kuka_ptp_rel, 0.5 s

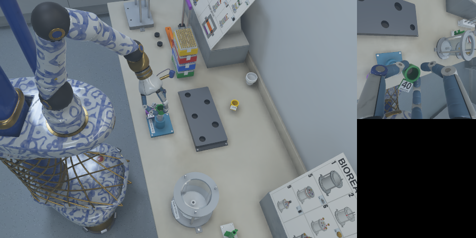R joints 26 8 57 138 115 -46 6, 424 44 978, 45 -38 -81, -30 -92 27, 32, tips 0 -27 146, 16 10 144, -23 14 146. Torso joints 524. Base. Camera 461 -628 2013, 2 52 -85, 100 6 6

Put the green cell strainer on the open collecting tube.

PTP_REL {A1 -4.57, A2 0.67, A3 2.29, A4 -0.05, A5 2.70, A6 -4.89, A7 3.48}
GRIP(17.5)
SET_thumb({thumb_x 0.0, thumb_y -2.4, thumb_z 0.9})
SET_index({index_x 2.5, index_y 1.1, index_z 1.2})
SET_middle({middle_x -2.6, middle_y 1.4, middle_z 0.9})
